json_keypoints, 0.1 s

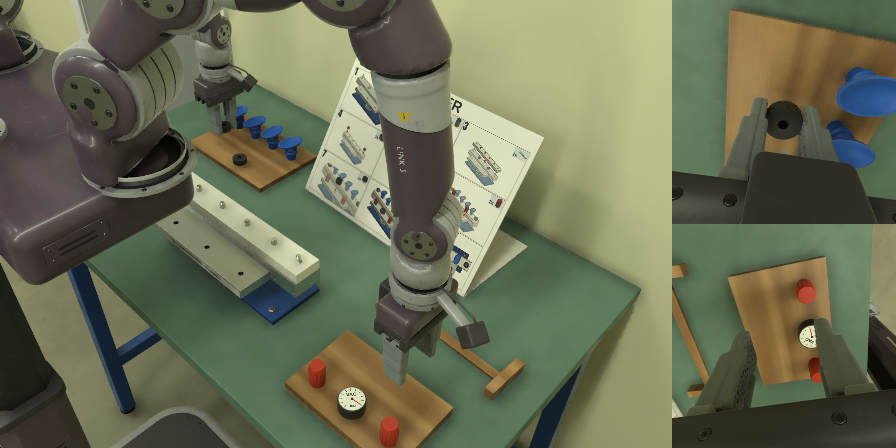R 211 -495 173, 0 0 -100, -100 0 0, 50. L 487 257 60, 1 0 -100, 100 0 1, 29. Base. Camera -219 -786 838, 54 53 -65, 70 -71 0
{"right": {"points": [210.8, -494.7, 292.8, 245.7, -494.5, 172.8, 175.8, -494.7, 172.8]}, "left": {"points": [486.5, 256.9, 179.7, 511.6, 257.4, 59.8, 462.7, 257.3, 59.5]}, "base": [0.0, 0.0, 0.000]}

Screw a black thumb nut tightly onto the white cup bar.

{"right": {"points": [210.6, -494.6, 292.8, 245.6, -494.6, 172.8, 175.7, -494.9, 172.8]}, "left": {"points": [476.2, 247.9, 213.0, 496.5, 248.5, 93.0, 455.6, 246.7, 93.0]}, "base": [-0.2, 0.0, 0.000]}
